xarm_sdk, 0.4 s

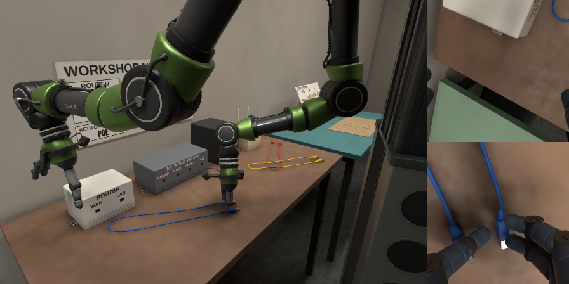R 313 -130 29, 13 -27 -96, 48 -83 30, 14, tips 0 -16 145, 12 15 146, -12 15 146. L 640 222 175, 34 0 -94, -94 0 -34, 126, tips 0 75 145, 12 -74 147, -12 -74 147. Base. Camera 27 560 514, 42 -84 -35, -90 -44 0
right.set_servo_cartesian([313.1, -130.2, 28.6, 162.8, 1.4, 29.7])
right.set_gripper_position(92)
right.move_thumb(0.0, -15.9, 145.4)
right.move_index(11.5, 15.3, 146.2)
right.move_middle(-11.5, 14.6, 146.4)
left.set_servo_cartesian([639.8, 222.1, 175.4, -160.1, -0.1, -90.0])
left.set_gripper_position(850)
left.move_thumb(0.0, 75.2, 145.4)
left.move_index(11.5, -74.1, 146.5)
left.move_middle(-11.5, -74.1, 146.5)
base.move(0.0, 0.0, 0.0)

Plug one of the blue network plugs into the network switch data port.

right.set_servo_cartesian([313.3, -132.1, 24.1, 162.3, 1.4, 29.4])
right.set_gripper_position(89)
right.move_thumb(0.0, -15.7, 145.0)
right.move_index(11.5, 15.2, 146.2)
right.move_middle(-11.5, 15.0, 146.3)
left.set_servo_cartesian([639.8, 222.2, 175.3, -160.1, -0.1, -90.0])
base.move(0.1, 0.0, 0.0)
